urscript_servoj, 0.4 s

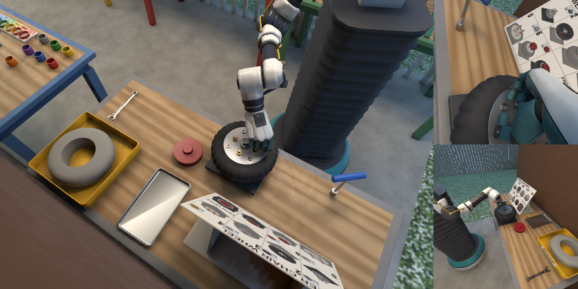R joints 9 31 94 46 -69 -24, 482 -362 112, 0 0 -100, 90 43 0, 11, tips 17 28 106, 17 65 108, 6 43 74, -10 40 66, -21 39 60. Torso joints 462. Base. Camera 961 -440 887, -51 -7 -86, -13 99 -1
servoj([0.1653, 0.5465, 1.6455, 0.8085, -1.2035, -0.4206])
rq_move(226)
set_thumb([0.017, 0.028, 0.106])
set_index([0.017, 0.065, 0.108])
set_middle([0.006, 0.043, 0.074])
set_ring([-0.010, 0.040, 0.066])
set_little([-0.021, 0.039, 0.060])
set_torso([0.462])
set_base([0.000, 0.000, 0.0000])

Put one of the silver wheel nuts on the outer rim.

servoj([0.1636, 0.5416, 1.6352, 0.8069, -1.1949, -0.4286])
set_thumb([0.017, 0.031, 0.106])
set_index([0.018, 0.063, 0.108])
set_middle([0.006, 0.043, 0.075])
set_base([0.000, 0.000, -0.0001])
